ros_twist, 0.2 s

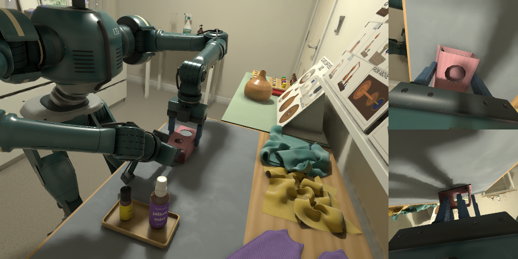R 453 -29 31, -7 83 -55, -100 -9 0, 18. L 429 63 30, 0 0 -100, 97 26 0, 76. Base. Camera 778 -489 412, -44 77 -47, 82 55 14

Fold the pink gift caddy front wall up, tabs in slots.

right_twist: {linear: {x: 0.005, y: -0.057, z: 0.032}, angular: {x: 0.00, y: 0.00, z: 0.00}}
right_gripper: {position: 0.018}
left_twist: {linear: {x: 0.000, y: 0.000, z: -0.011}, angular: {x: 0.00, y: 0.00, z: 0.00}}
left_gripper: {position: 0.071}
cmd_vel: {linear: {x: 0.000, y: 0.000}, angular: {z: 0.00}}
